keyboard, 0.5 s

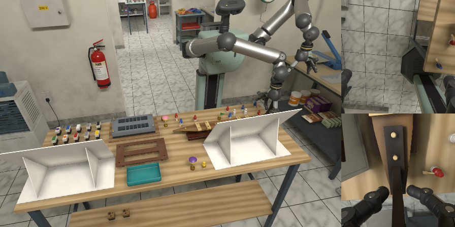R 552 735 1044, -1 100 2, -19 -2 98, 24, tips 0 -22 145, 23 100 132, 0 20 146, -23 99 132. L 750 584 1201, 0 100 0, -98 0 -20, 126, tips 0 76 145, 23 -102 129, 0 -74 147, -23 -102 129. Base. Camera 850, -2 58 81, 100 3 0

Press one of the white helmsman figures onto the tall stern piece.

R> a36 f3 s6 k1 x4 thumb 0 4 1 index 0 1 -1 middle 0 -3 0
